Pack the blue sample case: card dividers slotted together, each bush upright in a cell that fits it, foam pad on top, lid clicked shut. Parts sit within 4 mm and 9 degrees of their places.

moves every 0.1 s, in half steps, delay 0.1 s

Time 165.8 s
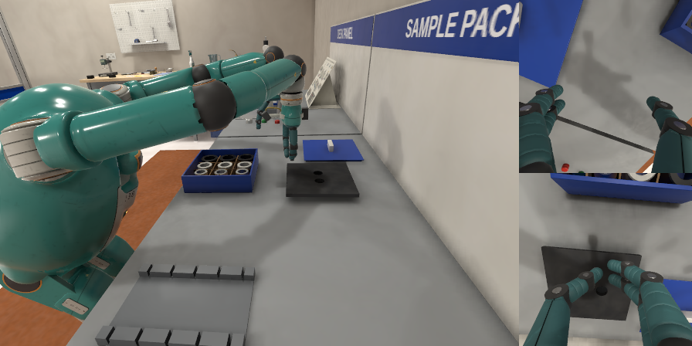C525 R519575443499600500496500600007t500487645i512511647m488511647e475524383 L512570513500600500404500471120t500569646i512433646m488433647e442527535

hold
L500500500500500500500
hold
hold
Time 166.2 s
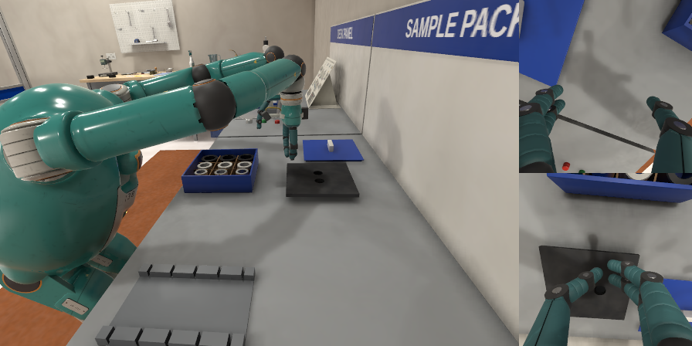C525 R519575443500600500496500600007t500487645i512511647m488511647e475524383 L512570513500600500404500471120t500569646i512433646m488433647e442527535

hold
B501503497
B503507492
B506512486
B508518481
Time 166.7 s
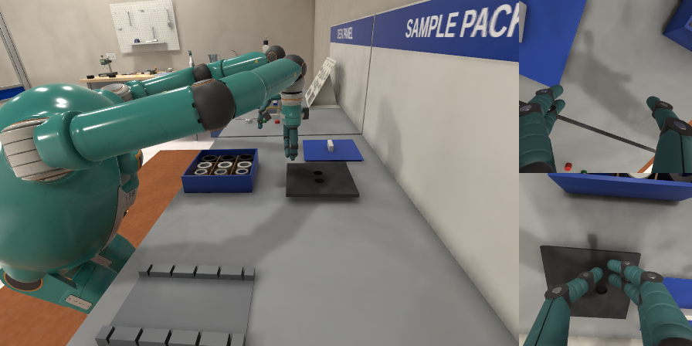C525 R520574442500600500499500600007t500487645i512511647m488511647e474524383 L514570512500600500404500473120t500569646i512433646m488433647e445527536

B510522477
B512526472
L500500500 B514529468
B516532465
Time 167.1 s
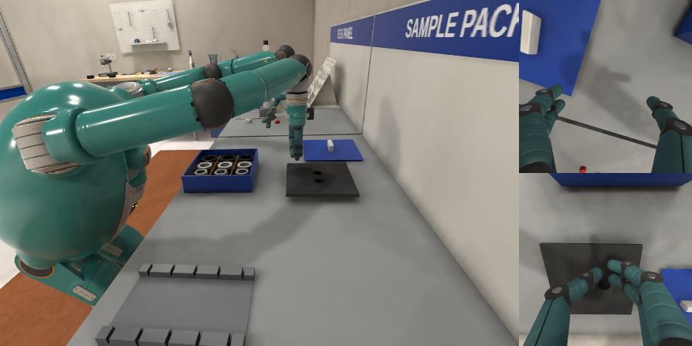C525 R524575441500600500507500600007t500487645i512511647m488511647e474524386 L524570511500600500402500481120t500569646i512433646m488433647e457527540

B517535463
B518536461
B518536460
B518536461
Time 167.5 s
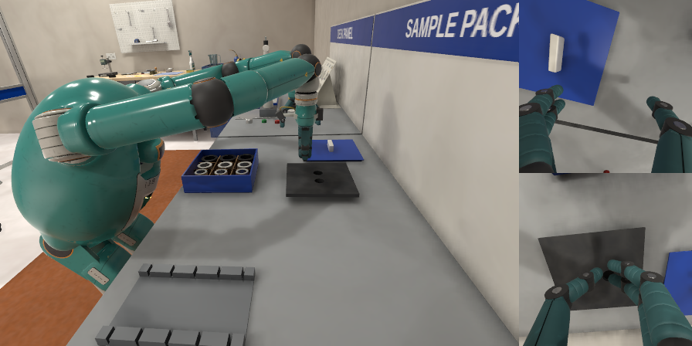C525 R530575439500600500518500598007t500487645i512511647m488511647e474524390 L538570509500600500400500492120t500569646i512433646m488433647e475527545

B517536461
B516534463
B515531466
B514528469
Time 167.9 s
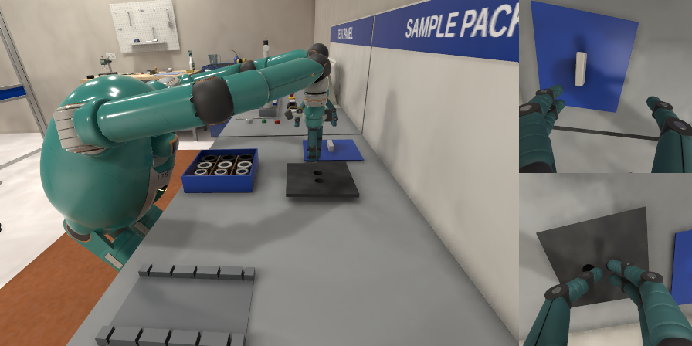C525 R535575436500600500529500596007t500487645i512511647m488511647e474524394 L551570504500600500400500503120t500569646i512433646m488433647e492527548

B512525472
B510522477
B508517482
B506512487
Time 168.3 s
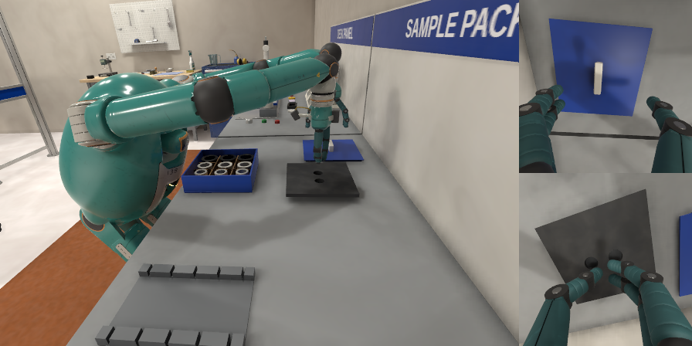C525 R538575434500600500535500594007t500487645i512511647m488511647e474524395 L558570501500600500401500510120t500569646i512433646m488433647e501527548

B503507492
hold
hold
hold
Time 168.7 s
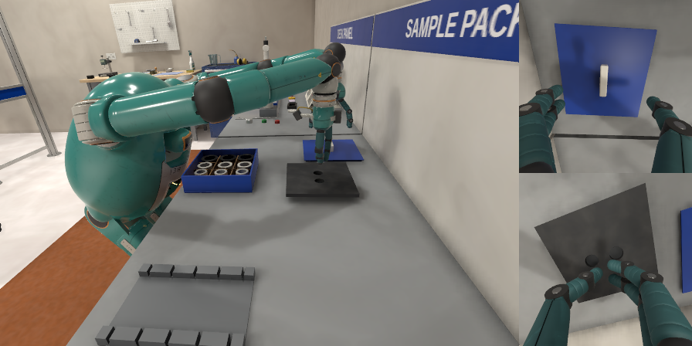C525 R539575433500600500537500593007t500487645i512511647m488511647e474524396 L560570500500600500401500512120t500569646i512433646m488433647e506527548

hold
hold
hold
hold
R500506500
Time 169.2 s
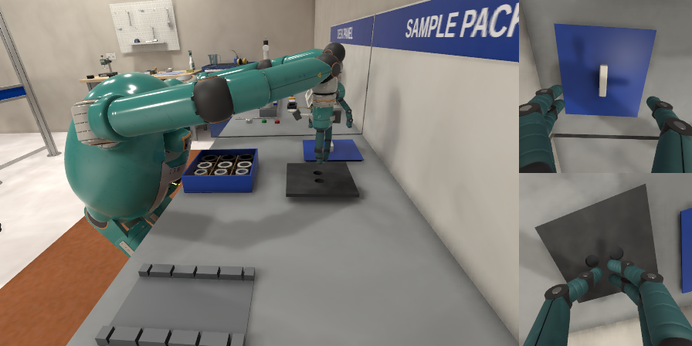C525 R539575433500600500537500593007t500487645i512511647m488511647e474524396 L560570500500600500401500512120t500569646i512433646m488433647e506527548

R501512498
R501514498
R501510498
R501506498
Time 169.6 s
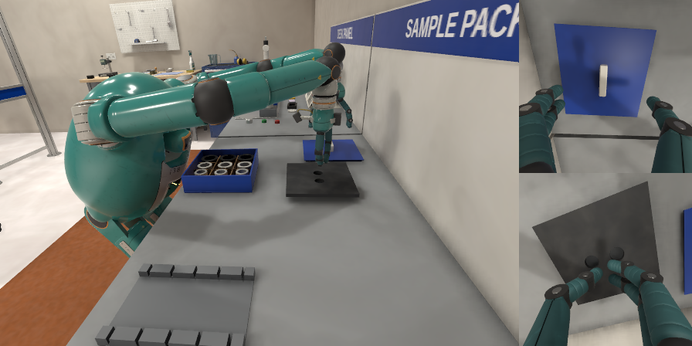C525 R539577433500600500537500593007t500487645i512511647m488511647e474525396 L560570500500600500401500512120t500569646i512433646m488433647e506527548

hold
hold
hold
Rt500490500i500510500m500486493
Rm500484492
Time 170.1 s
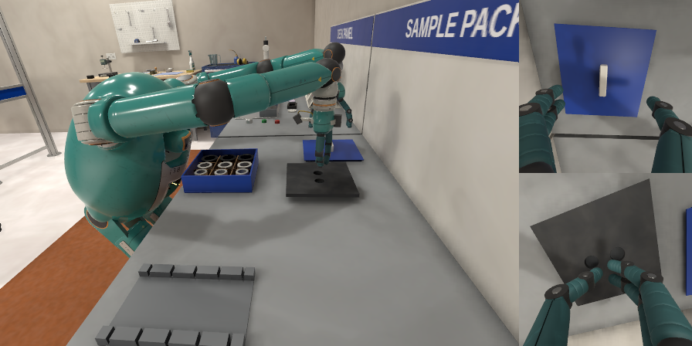C525 R539577433500600500537500593007t500487645i512511647m488511647e474526396 L560570500500600500401500512120t500569646i512433646m488433647e506527548

Rm500486492
Rm500491493
Rm500494494
Rm500495494
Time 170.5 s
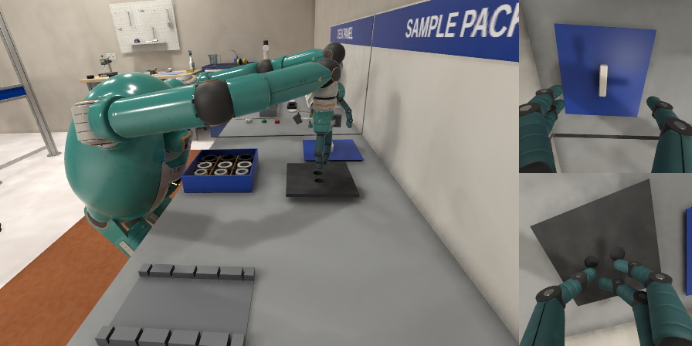C525 R539577433500600500537500593013t500478645i512520647m488495638e474526396 L560570500500600500401500512120t500569646i512433646m488433647e506527548

Rm500496494
Rm500497494
Rm500498496
hold
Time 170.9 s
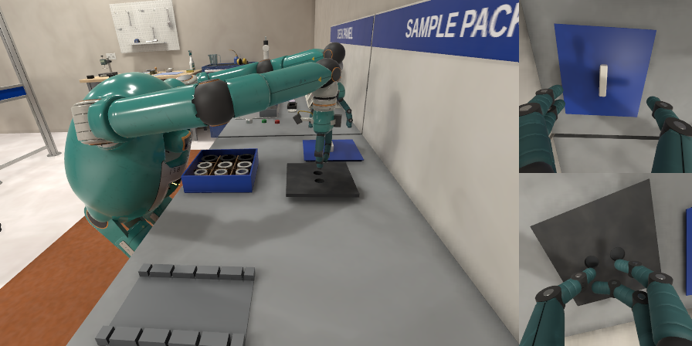C525 R539577433500600500537500593010t500478645i512521647m488488628e474526396 L560570500500600500401500512120t500569646i512433646m488433647e506527548

hold
R500522500
R498542499
R498548499
R500538500
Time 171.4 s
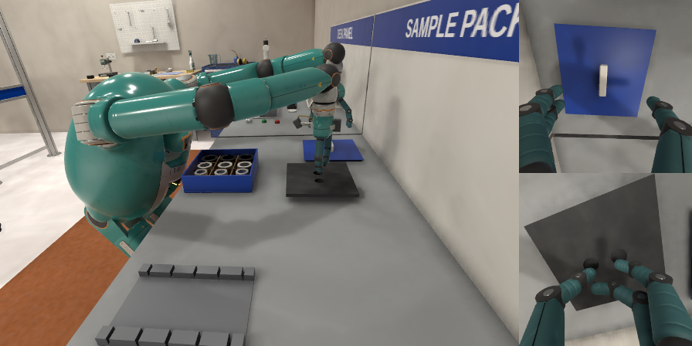C525 R539583433500600500537500593010t500478645i512521647m488488628e474529395 L560570500500600500401500512120t500569646i512433646m488433647e506527548

R500534500
R500528500
R500518500
hold
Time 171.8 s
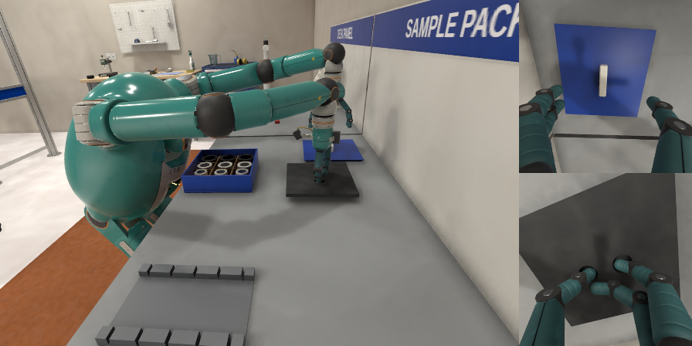C525 R539590432500600500537500593010t500478645i512521647m488488628e475533395 L560570500500600500401500512120t500569646i512433646m488433647e506527548

hold
R500500500
Rt500507501i500494501
Ri500493499
Rt500508500i500492499
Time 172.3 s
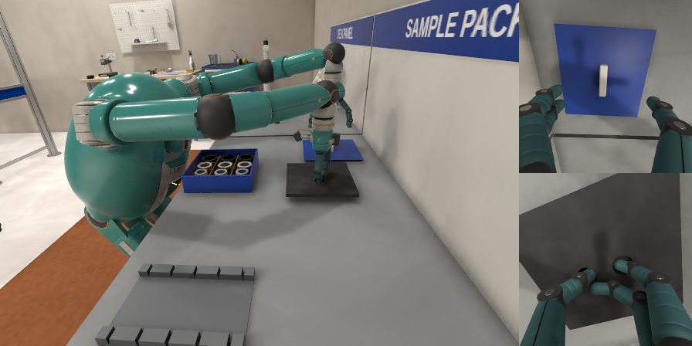C525 R539590433500600500537500593006t500481646i512519648m488488628e475533395 L560570500500600500401500512120t500569646i512433646m488433647e506527548

Rt500510498i500491497
Rt500512497i500490497
hold
hold
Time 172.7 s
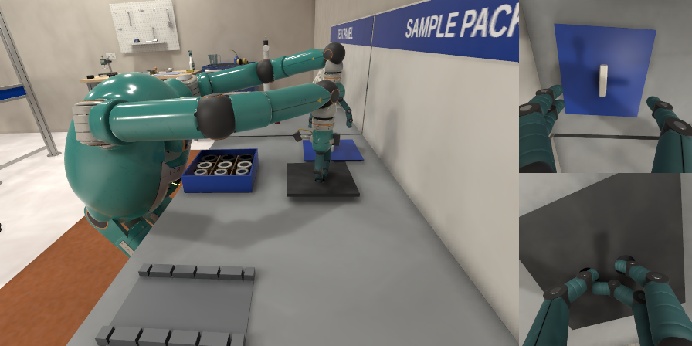C525 R539590432500600500537500593003t500484647i512519648m488489628e475533394 L560570500500600500401500512120t500569646i512433646m488433647e506527548

hold
Rt500509497
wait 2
R500498500 L504516498t500491500i500509500m500508500
R500490500 L508530496t500488500i500513500m500512500
R500470500 L508534496t500490500i500512500m500512500
R494450500 L505526497t500494500i500512500m500512500
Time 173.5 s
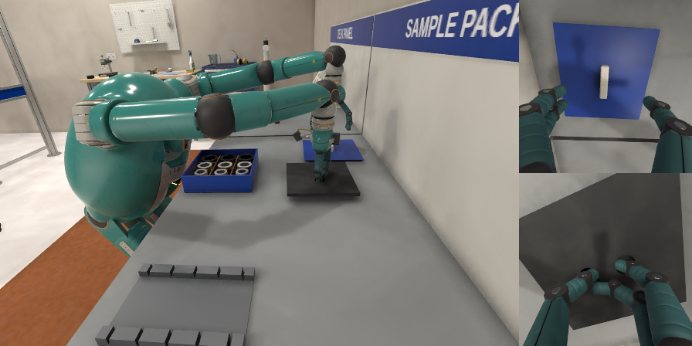C525 R539588433500600500537500593003t500484647i512519648m488489628e474531395 L561574499500600500401500512100t500559646i512442646m488442647e506529548

R468438510e490458484 L501514498t500495500i500513500m500512500
R438438518 Lt500495500i500512500m500512500
R410458526502498501500 Lt500493499i500512500m500512500
R393482530 Lt500492500i500512500m500512500
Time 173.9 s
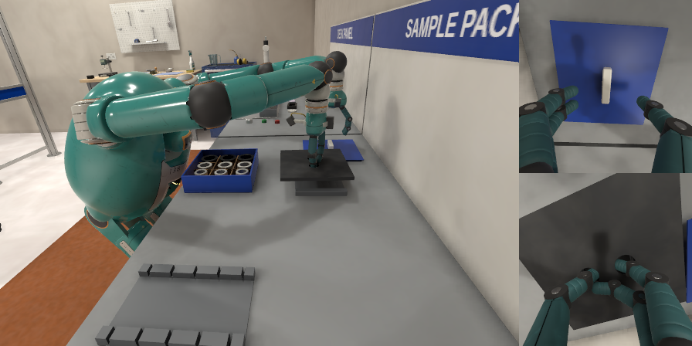C525 R532577435500600500537500593003t500484647i512519648m488489628e472525390 L562577499500600500401500512082t500554646i512455646m488454647e506530547

R386496532502500504500e475488452 Lt500491500i500512500m500512500
R385502534502500504500 Lt500491500i500512500m500512500
R381504536503500505500 Lt500491500i500512500m500512500
R381500536 Lt500489500i500505500m500505500
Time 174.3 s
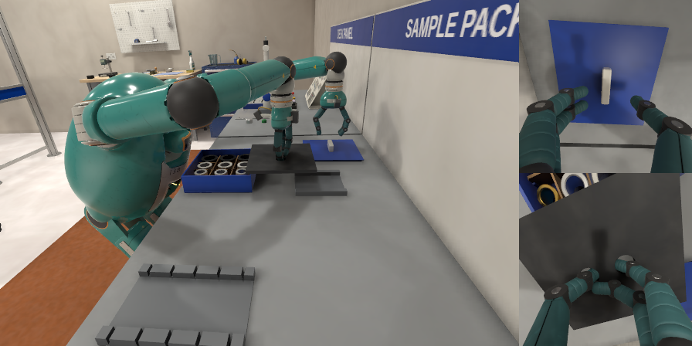C525 R505575442499600501536499593003t500484647i512519648m488489628e465522378 L562577499500600500401500512055t500542646i512471647m488470647e506530548

R382504534503500503500e487492484 Lt500488500i500505500m500505500
R384504536503498503500e492488494 Lt500488500m500504500
R389504535503498505500e497490497 Lt500498500i500501500m500502500
R402502530e499488504 Lt500493498i500507498m500507498
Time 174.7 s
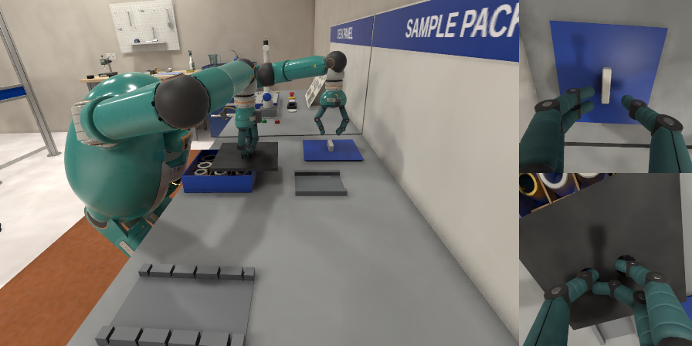C525 R480576450498600503535498593003t500484647i512519648m488489628e463520376 L562577499500600500401500512035t500528646i512477646m488477647e506530547

R427500522 Lt500496500i500501500m500501500
R454500514 Lt500494499i500503499m500504499
R478500508 Lt500487497i500508498m500509498
Lt500498500i500500501m500501500
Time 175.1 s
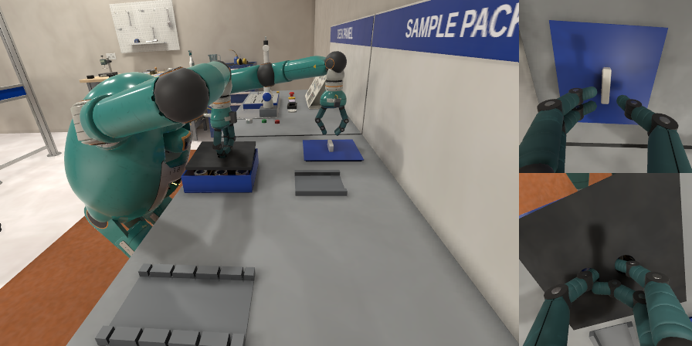C525 R466576454497600504535498594003t500484647i512519648m488489628e464518377 L562577499500600500401500512026t500523645i512481646m488481646e506530547

R499500502502500501500 Lt500502501i500496501m500495501
hold
Lt500503501m500496501
hold
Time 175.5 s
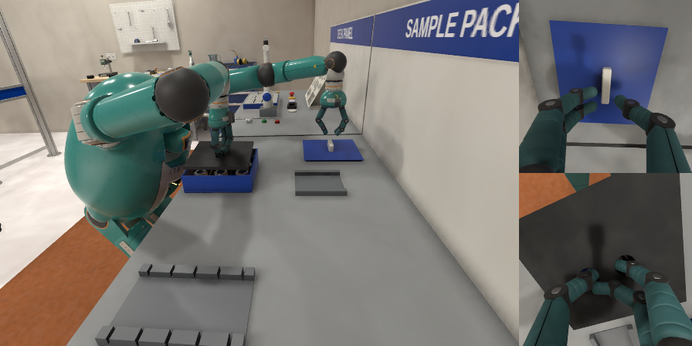C525 R466576454496600504535497593003t500484647i512519648m488489628e464518377 L562577499500600500401500512026t500522645i512479646m488479646e506530548

hold
R501512496502504501500 L500510500
R501522493502506501500 L498518499
R501520496500504500500 L500524497
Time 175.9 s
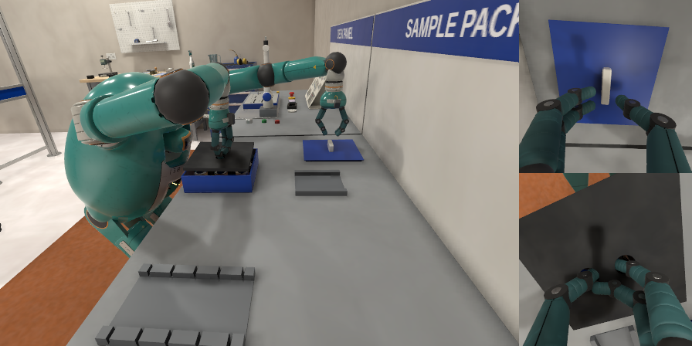C525 R466577454496600505537497593003t500484647i512519648m488489628e463519377 L562578499500600500401500512028t500523645i512478646m488478647e506530548

R501510498 L500524497
R504506498 L498522499
R505504494 L498518499
R504504495 L500516500
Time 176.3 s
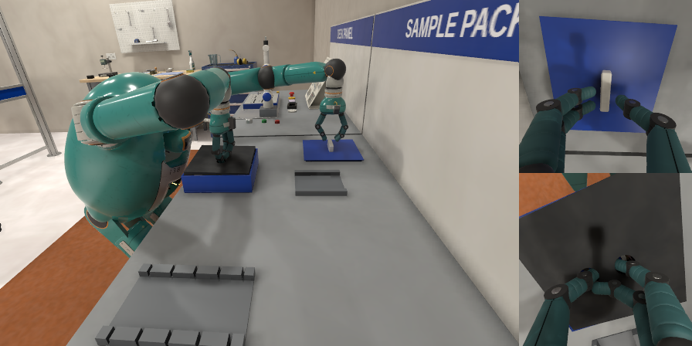C525 R467580453496600505538497592003t500484647i512519648m488489628e463521376 L562583498500600500401500512028t500523645i512478646m488478647e506533548

R501504498 L500518500
R500508500 L500518500
R500510500498502499500 L500516500
R499512502497502497500 L500516500
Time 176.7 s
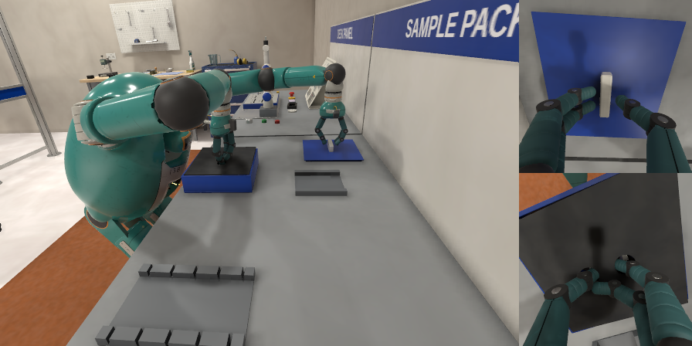C525 R467581453496600504539497592003t500484647i512519648m488489628e463522375 L562587498500600500401500512028t500523645i512478646m488478647e506535549

R497510503495500496500 L500516500
R497508503495500496500 L500514500
R499506502495500496500 L500510500
L500506500
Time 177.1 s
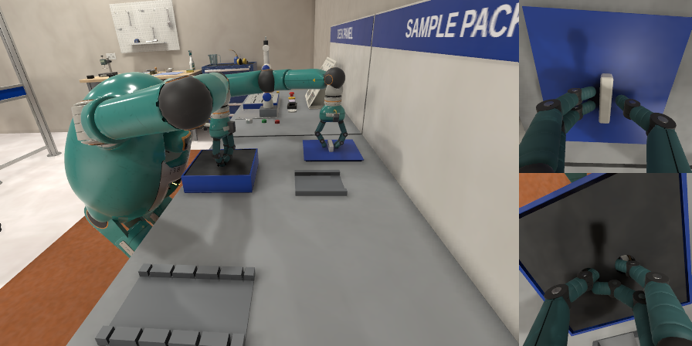C525 R467583453499600501539499592002t500485647i512519648m488489628e465521378 L562590499500600500401500512028t500523645i512478646m488478647e506536549

R500504500498500499500
hold
R498502499
hold
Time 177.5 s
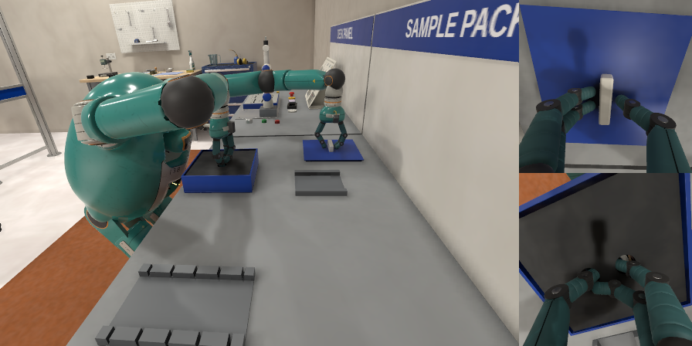C525 R467583453500600500539500592002t500485647i512519648m488489628e465521378 L562590499500600500401500512028t500523645i512478646m488478647e506537549

hold
hold
hold
Rt500493499i500499500
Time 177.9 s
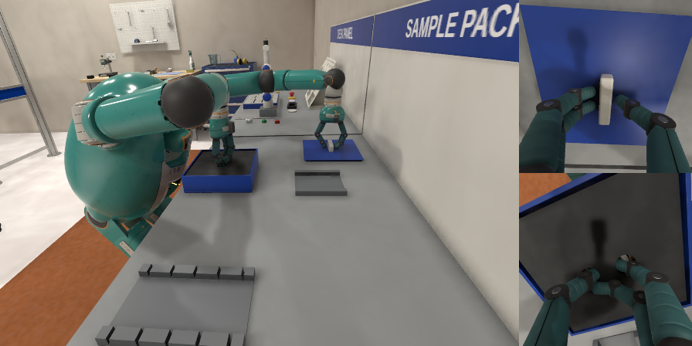C525 R467583453500600500539500592002t500485647i512519648m488489628e465521378 L562590499500600500401500512028t500523645i512478646m488478647e506537549

Rt500495498i500499500
Rt500495498
Rt500493499i500499500
Rt500490500
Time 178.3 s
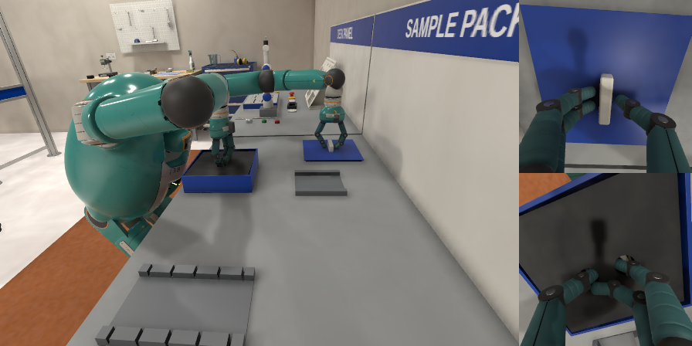C525 R467583453500600501539499592005t500482644i512519648m488488628e465521378 L562590499500600500401500512028t500523645i512478646m488478647e506537549

Rt500486502i500499499
Rt500485504
Rt500491503
Rt500499503i500501500
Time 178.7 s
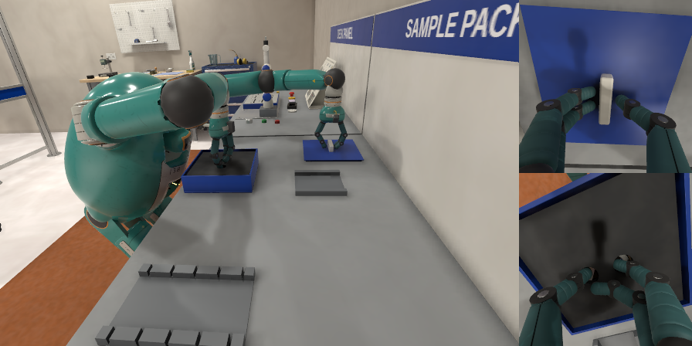C525 R467583453500600500539500592017t500470646i512519647m488488628e465521378 L562590498500600500401500512028t500523645i512478646m488478647e506537549

Rt500504502
Rt500505502
Rt500509500
Rt500511498
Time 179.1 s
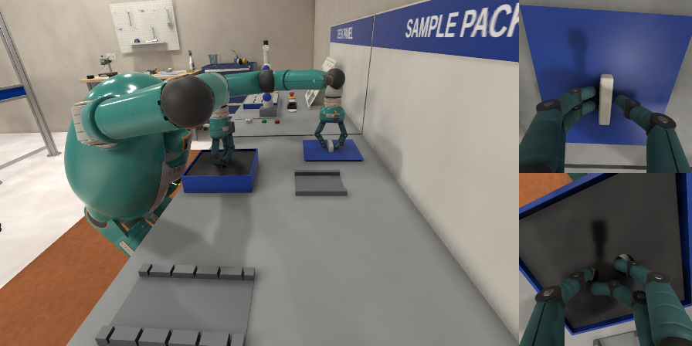C525 R466583453500600500539500592013t500474648i512520648m488488628e465521378 L562590498500600500401500512028t500523645i512478646m488478647e506537549

Rt500510496
Rt500505496 Lt500499500m500501500
R502492501t500501495 Lt500495500i500504500m500505500
R502476501t500497496
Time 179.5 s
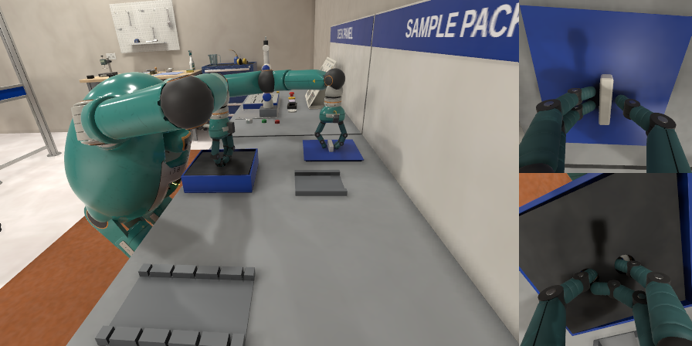C525 R467583453500600500539500592006t500481644i512520648m488488628e465521378 L562590498500600500401500512025t500521645i512479646m488479647e506537549

R504460495t500494499 Lt500495500i500504500m500505500
R507450482t500496503 Lt500495500i500504500m500505500
R515452460t500499503i500501499 Lt500495500i500504500m500505500
R523466438t500501502 Lt500495500i500504500m500505500
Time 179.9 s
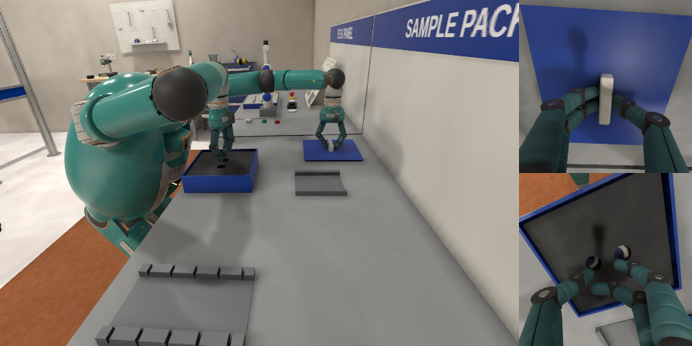C525 R468574450500600501539499592011t500476644i512520648m488488628e463517376 L562590499500600500401500512015t500516646i512483646m488485647e506537549

R528482424t500502501 Lt500501500i500504501m500501500
R530490418e447504442 Lt500494498i500503499m500505498
R530496418e446504446 L500500500t500484493i500510496m500513495
R530498418e448506453 L498496499t500475487i500517492m500519491
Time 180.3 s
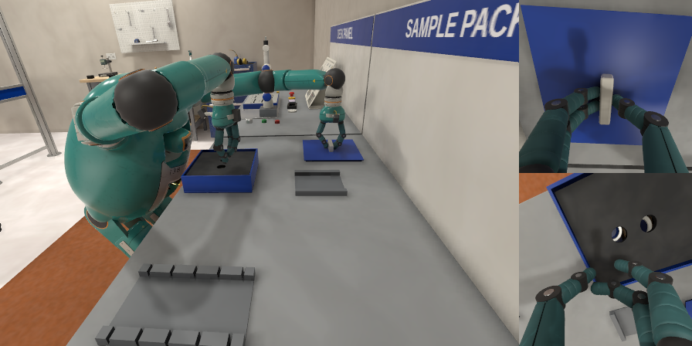C525 R474571434500600501539499592010t500478646i512521647m488488628e453517364 L562590498500600500401500512012t500515646i512486647m488486647e506537549

R531500419e450506457 L500478500t500474485i500518491m500521490
R530500418 L501452498t500474486i500519491m500522490
R530500418 L488428493t500475487
R530500418 L467414483502500501500
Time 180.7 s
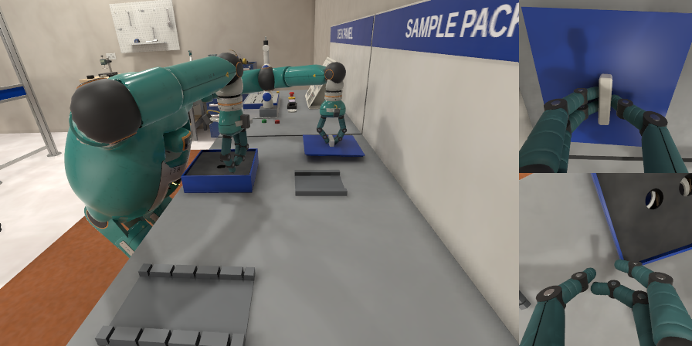C525 R481571414500600501539499592010t500478646i512521647m488488628e439519353 L561581498500600500401500512010t500513645i512486646m488486647e506532548

R530500421 L438428471
R530500421498500499500 L407458455503500503500
R526500428 L388486450503498503500
R522500440 L382494448
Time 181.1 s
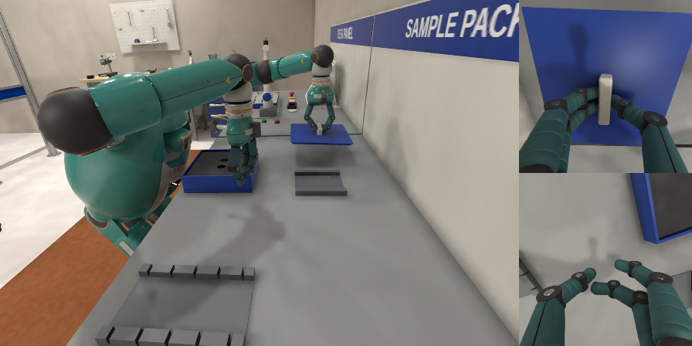C525 R487571399500600501539499592010t500478646i512521647m488488628e433521349 L546571491500600501401499512010t500513645i512486646m488486647e505528550

R516500456 L382500448502498504500
R510500469 L383500446
R507500482 L382500445502500504500e505492473
L382500445502500504500e505488463
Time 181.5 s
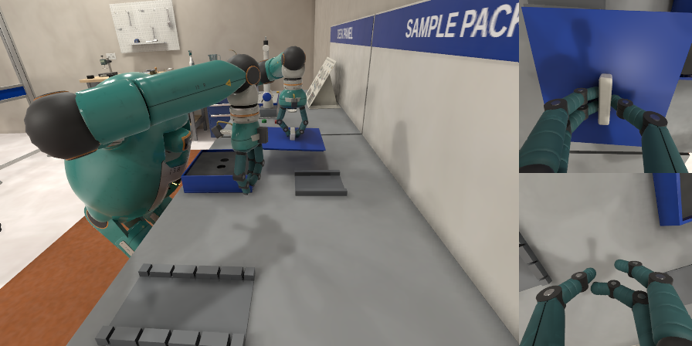C525 R490571390500600501539500592010t500478646i512521647m488488628e429521347 L521571480499600502401498511010t500513645i512486646m488486647e505528550

L382500445502498504500
L382502445
L382502448503498503500
L382500448
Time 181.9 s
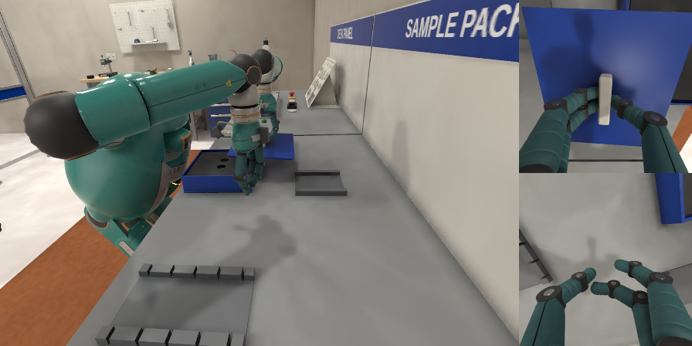C525 R490571390500600500539500592010t500478646i512521647m488488628e429521347 L492571467497600505401497510010t500513645i512486646m488486647e507525536

L388500447
L395500451500500503500e490482419
L414500462502500504500
L441500474
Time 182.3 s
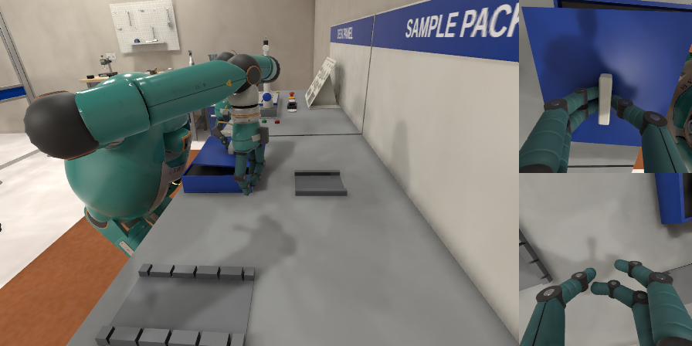C525 R490570390500600500539500592010t500478646i512521647m488488628e429521347 L470571457496600506401496509010t500513645i512486646m488486647e505522520

L466500484
hold
L498498499
hold
